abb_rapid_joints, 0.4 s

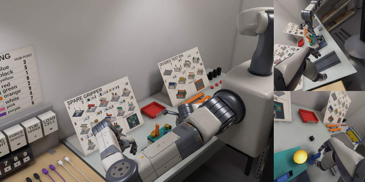R joints 29 24 -65 104 1 -108 111, 462 -125 59, 4 3 -100, 61 -79 0, 19, tips 15 23 124, 15 71 125, 6 44 74, -10 40 66, -21 39 59. L joints 26 71 -41 108 103 -64 -66, 415 297 168, 0 0 -100, -8 100 0, 67, tips 15 -6 124, 24 -88 126, 7 -88 126, -10 -40 66, -22 -39 59. Torso joints 816. Base. Camera -325 947 1059, 63 -60 -50, -69 -72 0
T_ROB_R: MoveAbsJ [29.1,23.5,-65.3,103.9,0.5,-107.6,111.3], vmax, fine, tool0;
T_ROB_R: g_MoveTo 19.3;
T_ROB_R: Set_thumb [15.4,22.8,123.8];
T_ROB_R: Set_index [15.2,70.6,125.2];
T_ROB_R: Set_middle [6.5,43.5,74.0];
T_ROB_R: Set_ring [-9.8,40.5,66.0];
T_ROB_R: Set_little [-21.1,38.9,59.5];
T_ROB_L: MoveAbsJ [25.5,70.9,-40.8,107.5,103.0,-63.8,-65.8], vmax, fine, tool0;
T_ROB_L: g_MoveTo 67.2;
T_ROB_L: Set_thumb [15.0,-5.8,124.3];
T_ROB_L: Set_index [24.0,-87.9,125.5];
T_ROB_L: Set_middle [6.7,-88.1,125.6];
T_ROB_L: Set_ring [-9.7,-40.5,65.7];
T_ROB_L: Set_little [-21.7,-38.7,59.3];
Set_torso [816.5];
Set_base [0.0,0.0,0.0];

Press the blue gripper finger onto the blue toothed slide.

T_ROB_R: MoveAbsJ [28.3,23.3,-67.0,100.0,-0.2,-103.4,113.2], vmax, fine, tool0;
T_ROB_R: g_MoveTo 19.4;
T_ROB_R: Set_thumb [15.5,22.8,123.9];
T_ROB_R: Set_index [15.2,70.7,125.3];
T_ROB_R: Set_middle [6.4,43.8,73.6];
T_ROB_R: Set_ring [-9.9,40.2,65.4];
T_ROB_R: Set_little [-20.8,38.9,59.5];
T_ROB_L: MoveAbsJ [25.4,70.9,-40.8,107.4,102.9,-63.7,-65.9], vmax, fine, tool0;
T_ROB_L: g_MoveTo 67.3;
T_ROB_L: Set_thumb [15.1,-5.9,124.4];
T_ROB_L: Set_index [23.9,-88.3,125.5];
T_ROB_L: Set_middle [6.6,-88.6,125.6];
T_ROB_L: Set_ring [-9.8,-40.5,65.9];
T_ROB_L: Set_little [-21.5,-38.7,59.3];
Set_torso [817.6];
